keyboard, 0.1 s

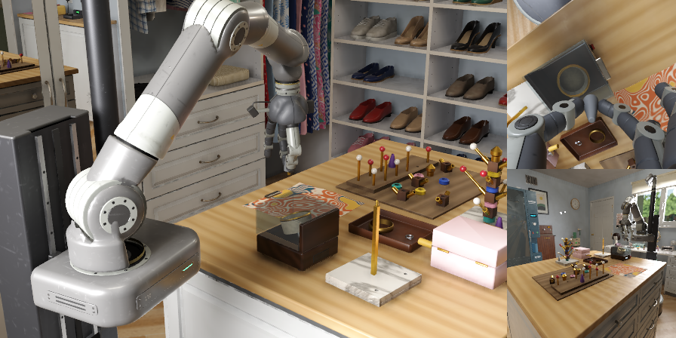R 79 584 1667, 1 100 -1, -22 1 98, 17, tips 0 -22 175, 30 94 176, 0 19 178, -30 94 176. Base. Camera 823, -1 34 94, 100 2 0

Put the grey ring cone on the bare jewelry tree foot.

> d7 f2 s6 e4 x15
